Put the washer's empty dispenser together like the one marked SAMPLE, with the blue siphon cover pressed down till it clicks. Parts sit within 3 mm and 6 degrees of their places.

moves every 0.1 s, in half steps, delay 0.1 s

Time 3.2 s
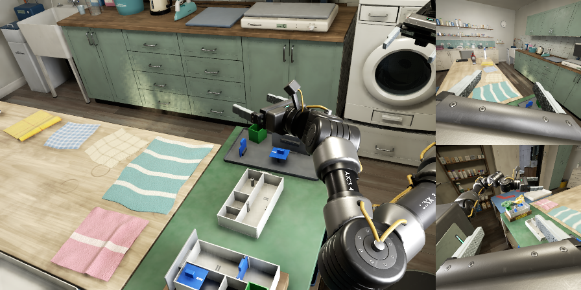C537 R611605471430529435430490571110e678616566 L505616444436507577577519562110e538618327

hold
B501500504
B504500514
B508500529
L497502497 B512500544
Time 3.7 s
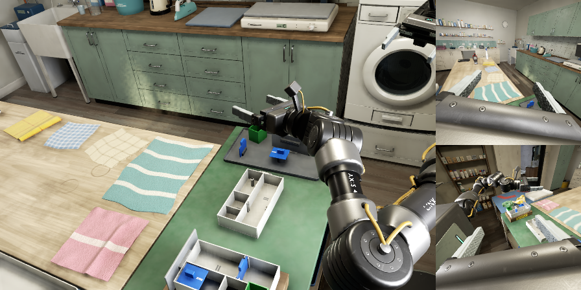C537 R609605469433529432427490568110e671616567 L504616439433507574574519565110e540618323

B515501556
R495500497 B517501565
L498500498 B519501571
B520501575
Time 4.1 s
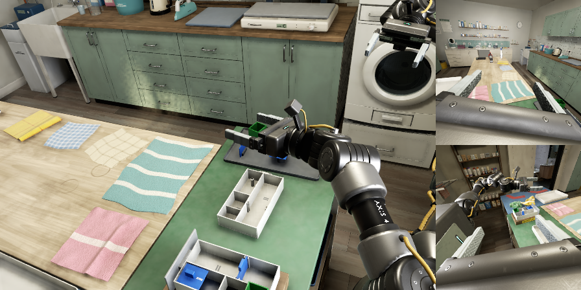C537 R594605462446529421416490553110e639616569 L497616413421507561561519577110e554620306

L502498498 B520502576
B520501574
L500500498 B519501567
B516501558
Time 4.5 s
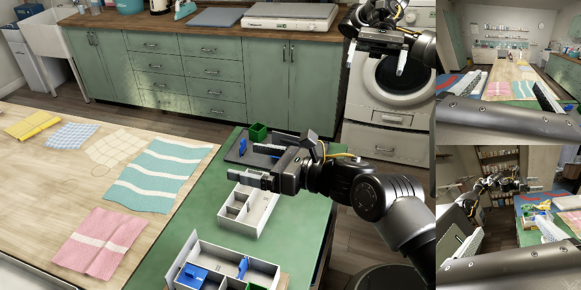C537 R580605450464529411407490534110e601616564 L496616381410507543543519588110e575621289

B513501548
L503498503 B509501534
B505500520
R503500503 L501498504
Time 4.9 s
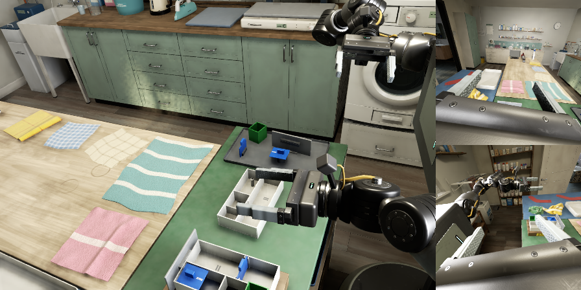C537 R574605442474529408403490524110e582616559 L498616365406507533533519592110e587620282

R503500505
hold
hold
hold
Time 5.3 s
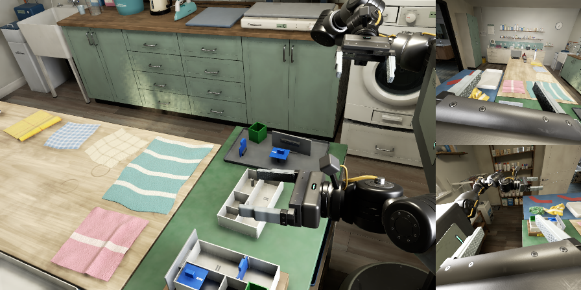C537 R575605443474529408403490524110e582616559 L498616365406507532533519592110e587619282

R493508505500504498460
R484518515501510496460
R470534532502518492460
R457548544505526489460e533504536
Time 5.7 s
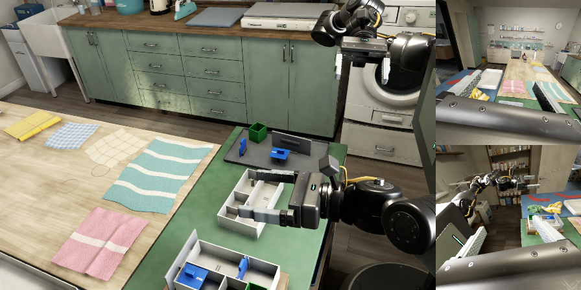C537 R572609445470531410405493530085e584618561 L498616365406507533533519592110e587619282

R452556550505530487463e569462559
R450556550505532487500e591422568
R449558554505534487500e589420559
R445564561505536487500e562452535
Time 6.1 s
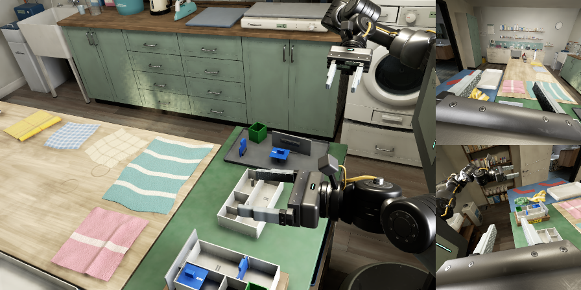C537 R562620455454537419413500549048e599607572 L498616365406507533533519592110e587619282

R440568564506538485500e530488519
R438570566504538482500e512510511
R438572564506538483500e499516504
R438572564506538485500e498512502
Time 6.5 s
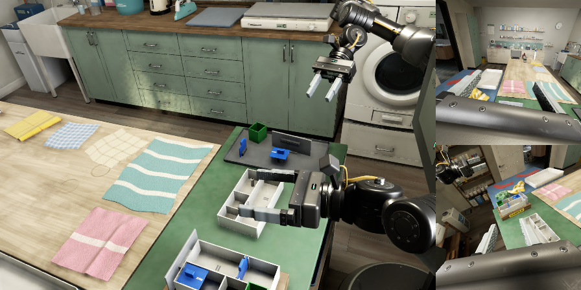C537 R550634468440545434429507570048e603608575 L498616365406507533533519592110e587619282

R443572563506538485500e491514496
R442570565506540485500
R442572567506540483500
R442572567506538483500
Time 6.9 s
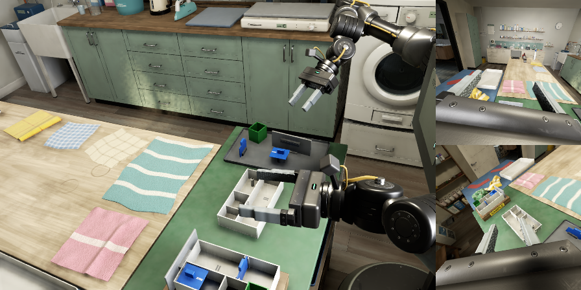C537 R538648481430554453450511586048e601611574 L498616365406507533533519592110e587619282

R444572565506538483500
R444570565508540483500
R444572565508540483500
R444572565506538485500
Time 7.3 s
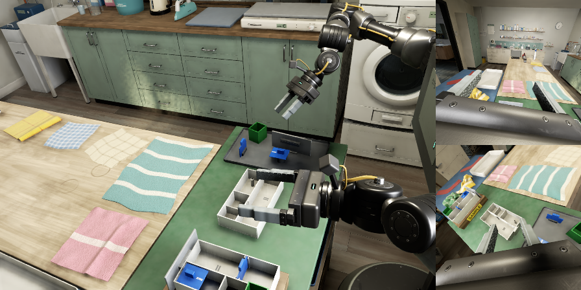C537 R527662494428564474476511596048e596614571 L498616365406507532533519592110e587619282

R446572566506538485500e468514476
R448570566506540485500e465510472
R448568564506538485500e459508466
R451568561506538485500e459514464
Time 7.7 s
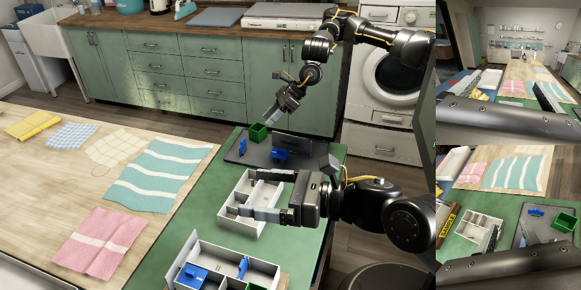C537 R517676507431572495502509600048e590617567 L498616365406507532533519592110e587619282

R452568559506536485500e459522464
R455566555506536485500e460524460
R459566552506534485500e462522459
R465562547505534487500
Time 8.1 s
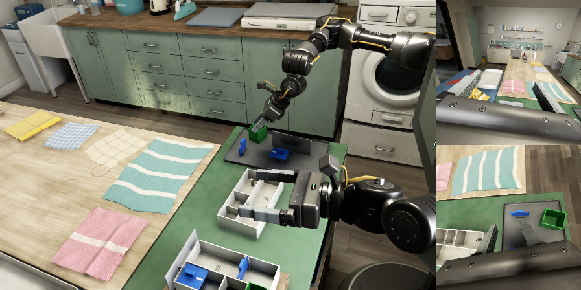C537 R508690519440579513527504596048e582621559 L498616365406507532533519592110e587619282

R471552536505528489500
R481536522504520493500
R491522510501510496500
R497510503500504498500
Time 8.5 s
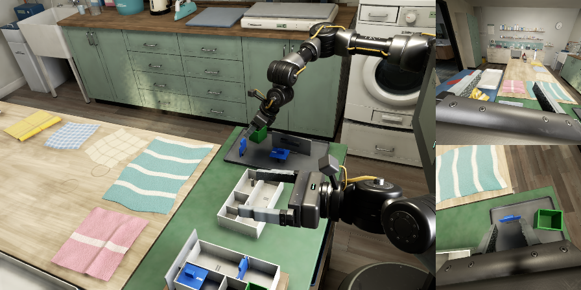C537 R504698524447582523541500591048e578624554 L498616365406507532533519592110e587619282

hold
hold
hold
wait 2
R495506503
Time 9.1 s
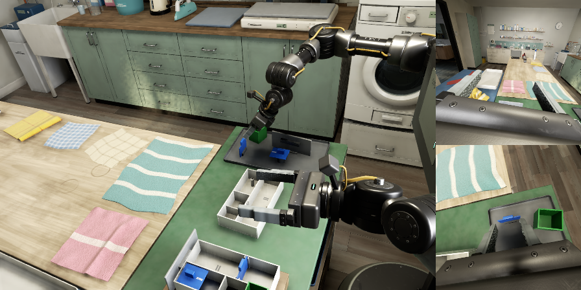C537 R504699524448582524541500591048e577625553 L498616365406507533533519592110e587619282

R488512506
R477524509
R471532512
R469540511
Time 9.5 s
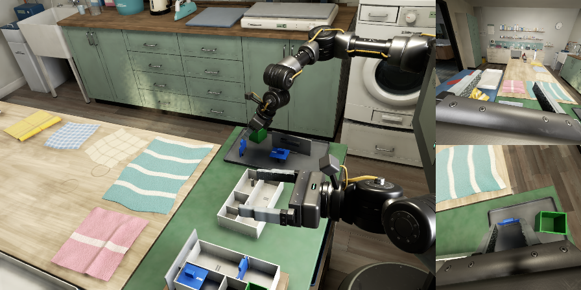C537 R500703526448582524541500591048e576628552 L498616365406507533533519592110e587619282

R473540510
R484536507
R493526505
hold
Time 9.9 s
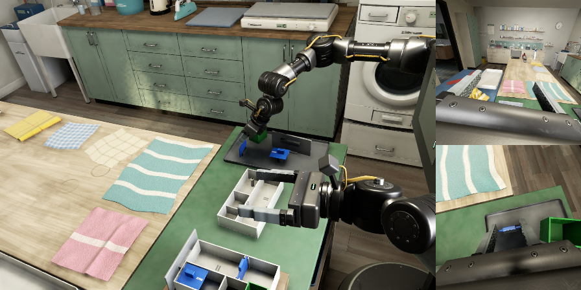C537 R496710528448582524541500591048e575632550 L498616365406507533533519592110e587619282

R500504500
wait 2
R500500500500500500460
R500500500500500500460
R502500500500500500460
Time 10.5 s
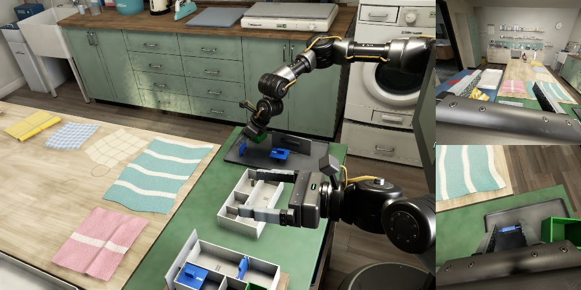C537 R496710528448582524541500591041e575633550 L498616365406507533533519592110e587619282

R502498500500500500466
hold
hold
R500494500
